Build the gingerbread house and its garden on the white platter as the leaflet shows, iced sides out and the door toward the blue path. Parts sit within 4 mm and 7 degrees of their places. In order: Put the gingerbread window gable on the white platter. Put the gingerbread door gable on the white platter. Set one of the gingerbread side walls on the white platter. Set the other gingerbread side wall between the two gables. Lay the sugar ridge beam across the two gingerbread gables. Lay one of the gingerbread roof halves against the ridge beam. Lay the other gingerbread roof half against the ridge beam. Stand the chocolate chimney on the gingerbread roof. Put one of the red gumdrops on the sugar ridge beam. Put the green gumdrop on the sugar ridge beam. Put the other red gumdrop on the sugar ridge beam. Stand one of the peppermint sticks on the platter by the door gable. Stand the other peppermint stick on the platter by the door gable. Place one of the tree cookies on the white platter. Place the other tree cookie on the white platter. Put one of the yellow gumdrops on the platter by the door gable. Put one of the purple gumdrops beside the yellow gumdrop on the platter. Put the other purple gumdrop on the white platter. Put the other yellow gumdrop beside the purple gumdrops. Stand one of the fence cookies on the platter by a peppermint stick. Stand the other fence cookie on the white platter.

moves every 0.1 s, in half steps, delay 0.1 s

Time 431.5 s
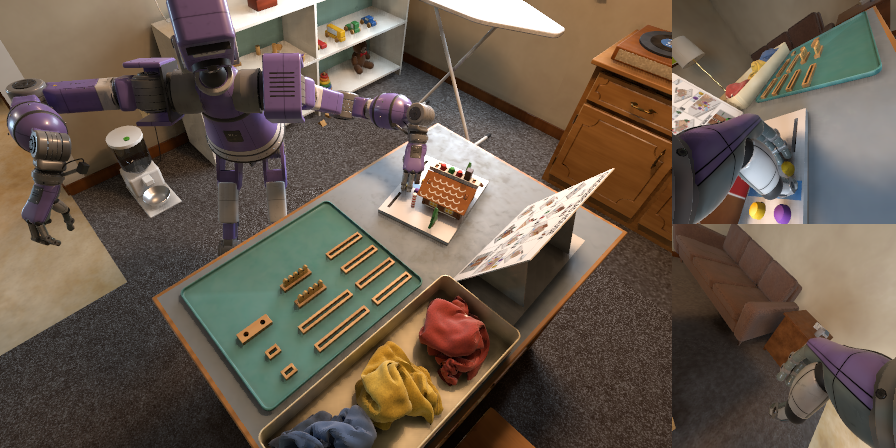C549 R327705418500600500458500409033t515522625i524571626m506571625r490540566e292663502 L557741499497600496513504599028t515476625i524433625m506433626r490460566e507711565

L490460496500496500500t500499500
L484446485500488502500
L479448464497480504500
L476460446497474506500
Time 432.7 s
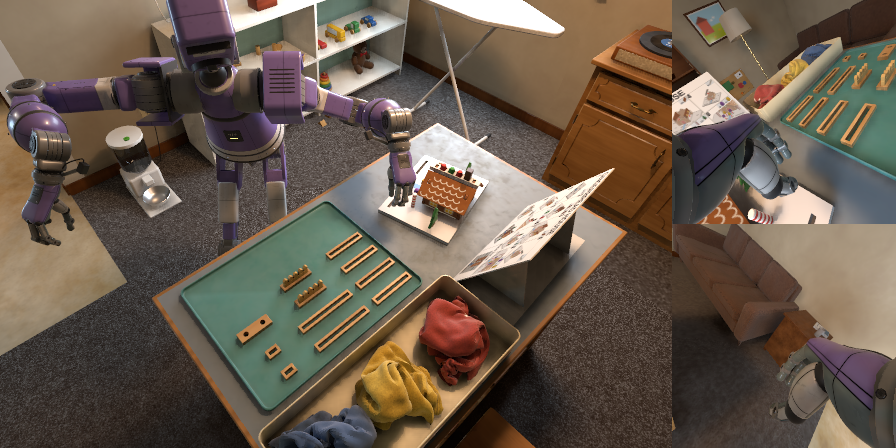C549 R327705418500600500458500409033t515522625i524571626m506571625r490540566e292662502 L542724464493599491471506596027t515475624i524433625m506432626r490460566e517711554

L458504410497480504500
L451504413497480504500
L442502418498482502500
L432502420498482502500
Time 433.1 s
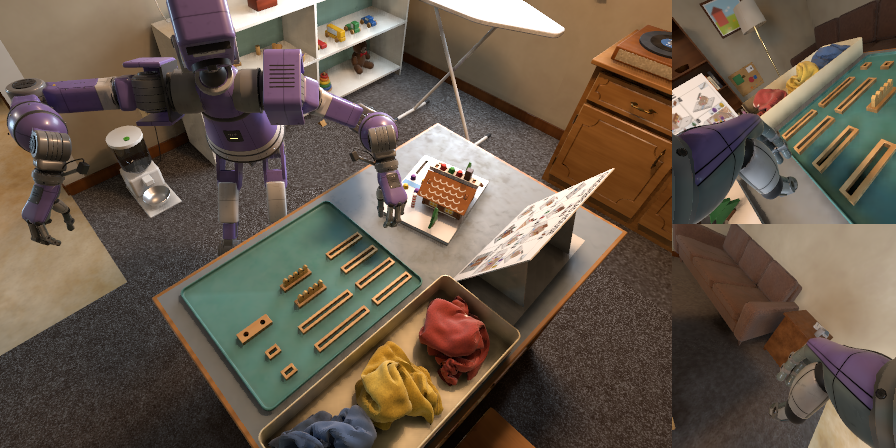C549 R327705418500600500458500409033t515522625i524571626m506571625r490540566e292662502 L533725445492599489458507591027t515475624i524433625m506432626r490460566e525710541

L422500433497484504500
L416498444497486504500
L410498455497486504500
L407498463497486504500e505498410
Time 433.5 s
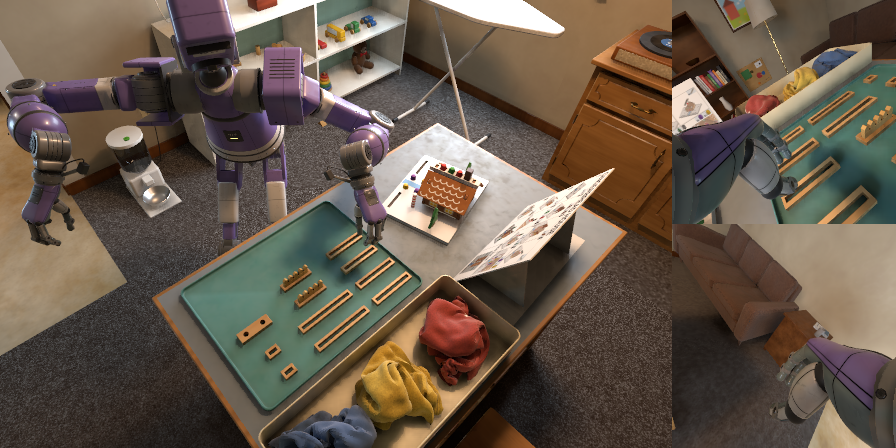C549 R327705418500600500458500409033t515522625i524571626m506571625r490540566e292662502 L517725430492599487447507585027t515475624i524433625m506432626r490460566e532706524

L406500468499488504500
L404500470499488504500
L398504467500488502500
L402510466500490502500
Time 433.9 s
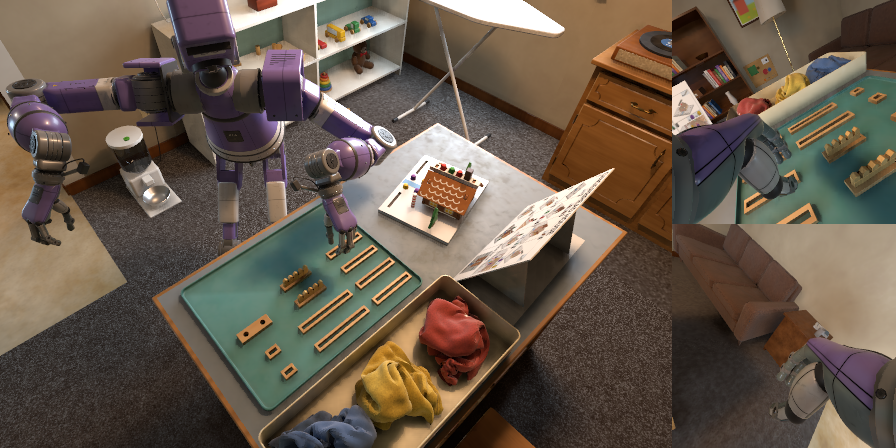C549 R327705418500600500458500409033t515522625i524571626m506571625r490540566e292663502 L497725423492598485439507579027t515475624i524433625m506432626r490460566e530709504

L411518463500494502500
L423526463500496502500
L442528468
L459528475
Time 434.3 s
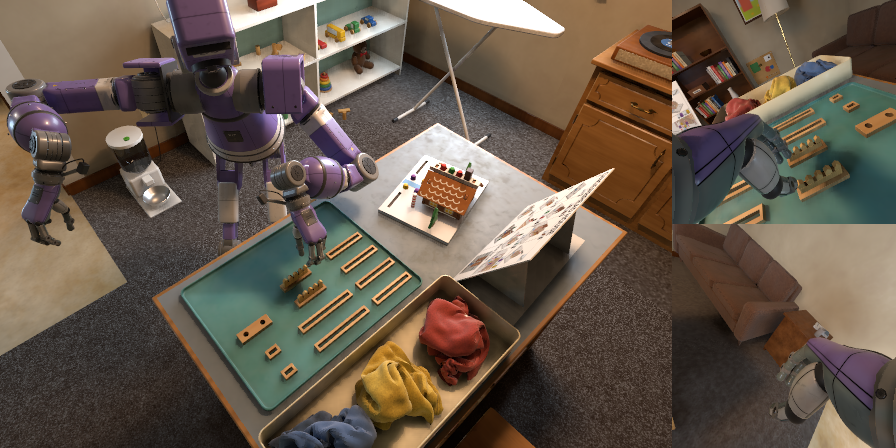C549 R327705418500600500458500409033t515522625i524571626m506571625r490540566e292663502 L478728415492598484434507575027t515475624i524433625m506432626r490460566e515718486

L474520484
L485512490
L493506495
hold
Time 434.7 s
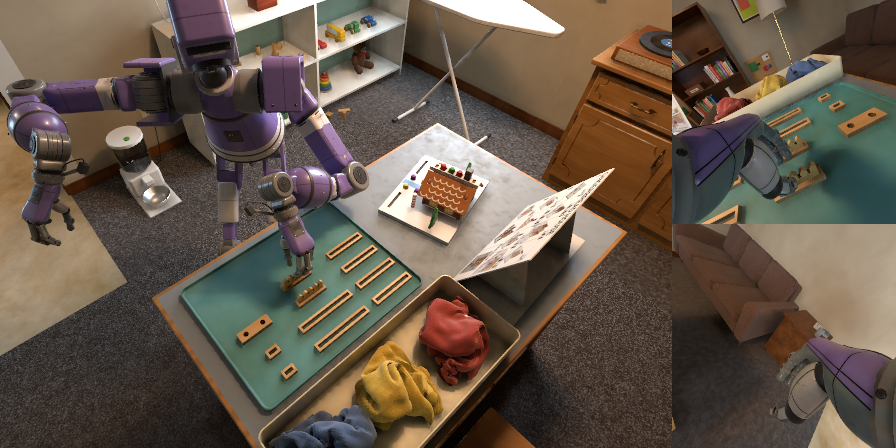C549 R327705418500600500458500409033t515522625i524571626m506571625r490540566e292663502 L471733411492598484434507575027t515475624i524433625m506432626r490460566e509721482

hold
hold
hold
L502504500
L502508500
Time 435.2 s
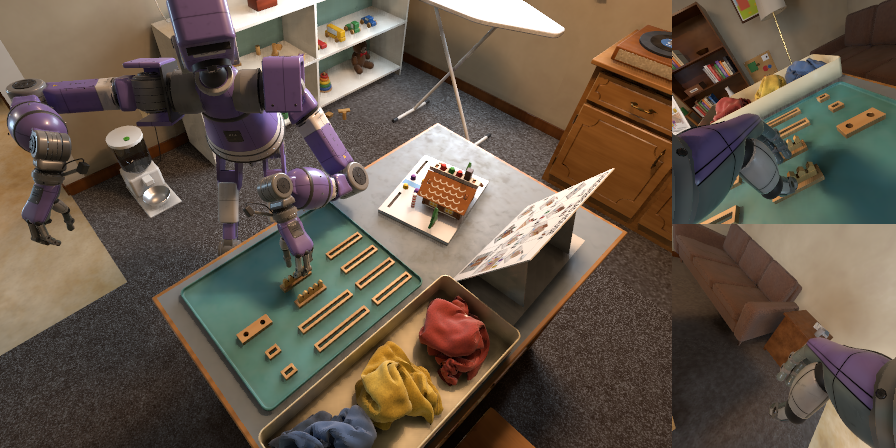C549 R327705418500600500458500409033t515522625i524571626m506571625r490540566e292663502 L471733411491598484434507575027t515475624i524433625m506432626r490460566e509721482

L502514500498498500500
L502520500
L500524500
L500524502
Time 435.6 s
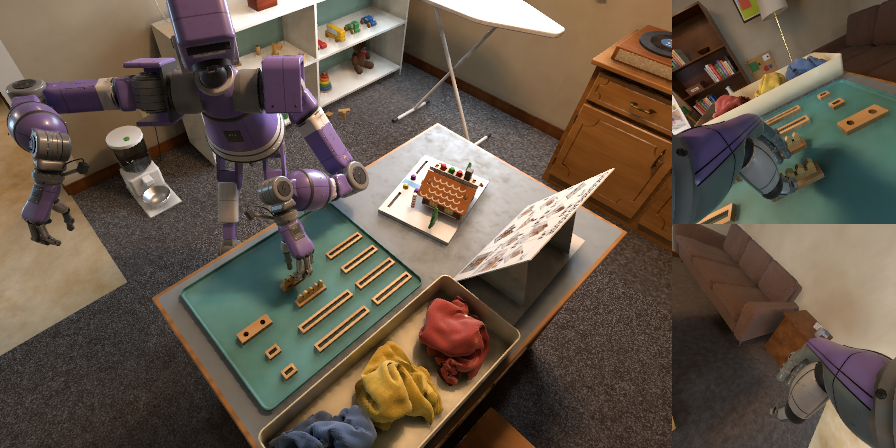C549 R327705418500600500458500409033t515522625i524571626m506571625r490540566e292663502 L472736411492598483433507574027t515475624i524433625m506432626r490460566e509722484

L500524502
L502520500
L500512500
L500508500
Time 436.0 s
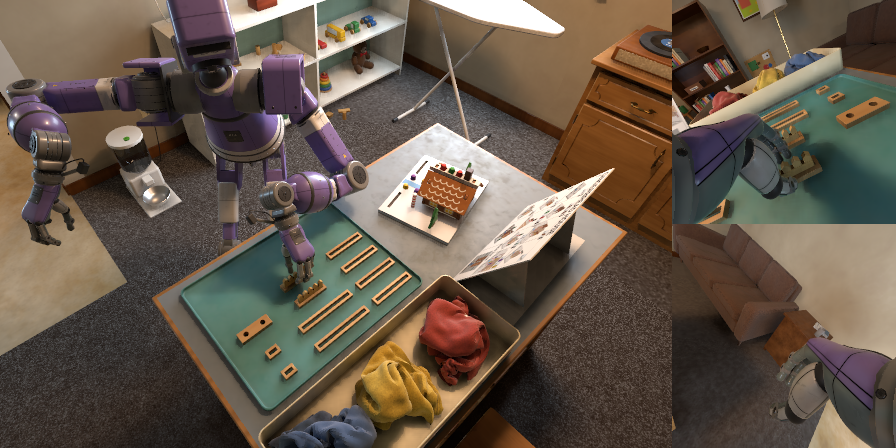C549 R327705418500600500458500409033t515522625i524571626m506571625r490540566e292663502 L472741411492598483434507574027t515475624i524433625m506432626r490460566e510724487

hold
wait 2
Lt500495500i500505500m500506500
hold
Lt500495500i500505500m500506500
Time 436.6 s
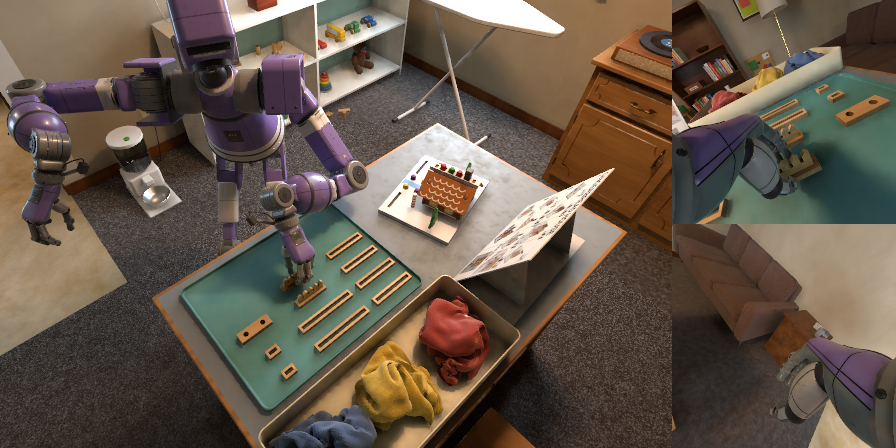C549 R327705418500600500458500409033t515522625i524571626m506571625r490540566e292663502 L472742411492598483433507574025t515474624i524434625m506433626r490460566e510724487

Lt500495500i500505500m500506500
Lt500496500i500505500m500506500
Lt500495500i500505500m500506500
Lt500495500i500505500m500506499
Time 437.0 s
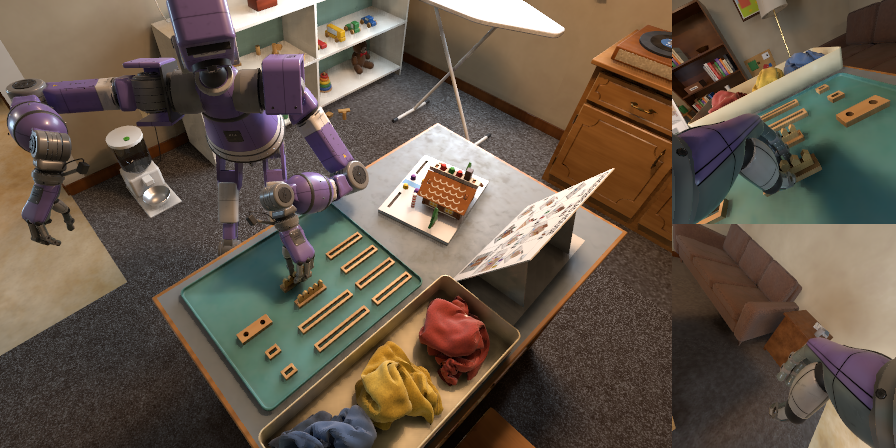C549 R327705418500600500458500409033t515522625i524571626m506571625r490540566e292663502 L472742411492598483433507574011t515467625i524441625m506442626r490460566e510724487

Lt500495500i500505500m500506499
Lt499500500i500506500m500501499
Lt500496498i500502499m500503498
Lt501489496i499503498m499505497r500500499
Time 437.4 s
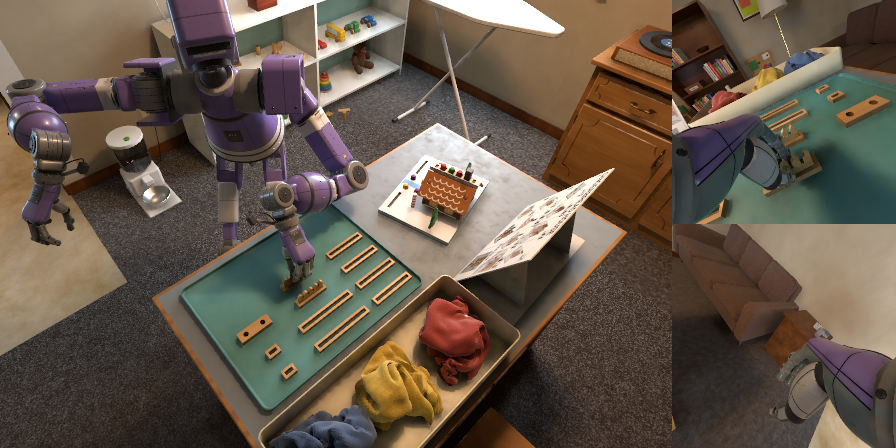C549 R327705418500600500458500409033t515522625i524571626m506571625r490540566e292663502 L472741411492598483433507574005t515465625i524445626m507445626r490460566e510724487

Lt502482494i498505497m499508497r500500497
Lt502482494i498507497m499508496
Lr500500497
Lt501484495m499509496r500500497
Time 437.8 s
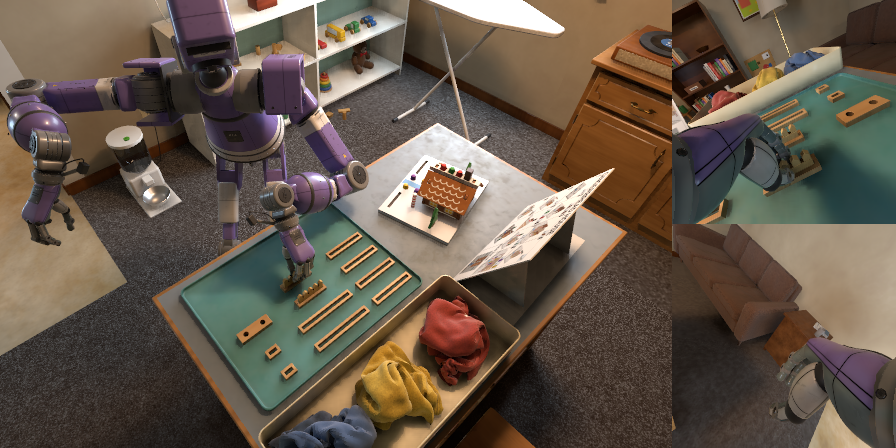C549 R327705418500600500458500409033t515522625i524571626m506571625r490540566e292663502 L472742411492598483433507574003t515463624i524445625m506445626r490460563e510724487

hold
Lr500500497
L500496500
L500488500t502484494r500499497
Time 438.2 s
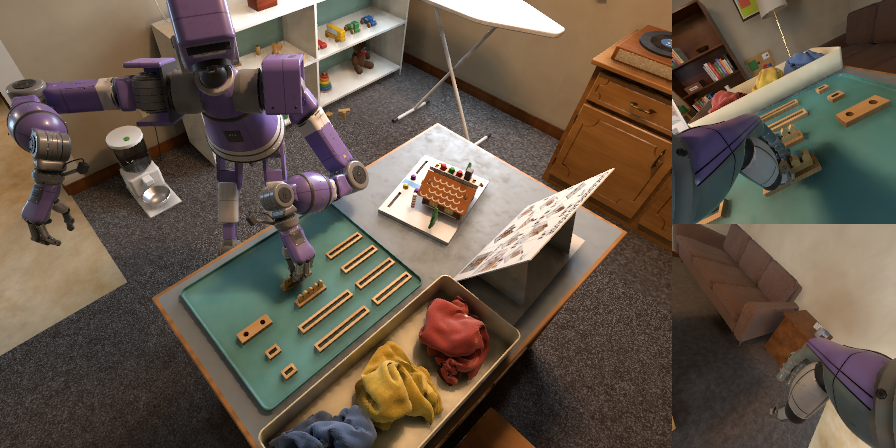C549 R327705418500600500458500409033t515522625i524571626m506571625r490540566e292663502 L472742411492598483434507574003t515463624i524445625m506445626r490460560e510724487

L502474500
L505456505
L520446511r500499499e520478491
L543448519
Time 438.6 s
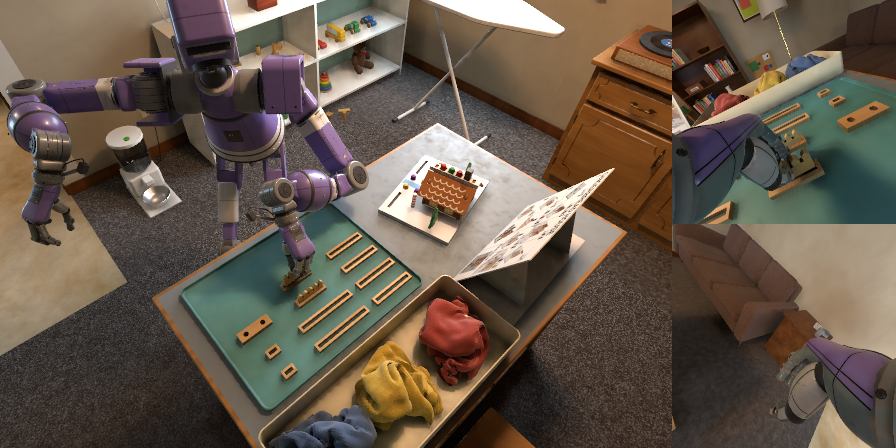C549 R327705418500600500458500409033t515522625i524571626m506571625r490540566e292663502 L472736411492598483433507574003t515463624i524445625m506446626r490459557e510723485

L567460527500498500500
L582480530500496498500r500499499
L589488529498496498500
L587490528498496498500
